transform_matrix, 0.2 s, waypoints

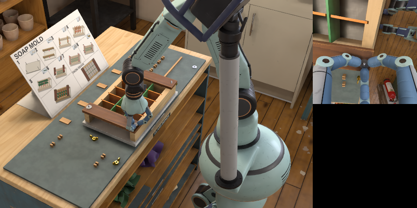R 299 140 94, -1 -1 -100, -94 35 0, 16, tips 0 -17 133, 13 7 132, -14 7 132. Base. Camera -285 1069 1168, 35 -66 -66, -88 -48 1
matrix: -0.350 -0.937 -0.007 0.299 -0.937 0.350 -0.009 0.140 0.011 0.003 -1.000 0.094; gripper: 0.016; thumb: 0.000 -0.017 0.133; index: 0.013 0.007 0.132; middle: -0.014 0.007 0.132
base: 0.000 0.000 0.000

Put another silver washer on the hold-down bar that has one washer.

matrix: -0.350 -0.937 -0.001 0.300 -0.937 0.350 -0.013 0.140 0.013 -0.004 -1.000 0.090; gripper: 0.001; thumb: 0.000 -0.015 0.132; index: 0.012 0.006 0.132; middle: -0.012 0.007 0.131
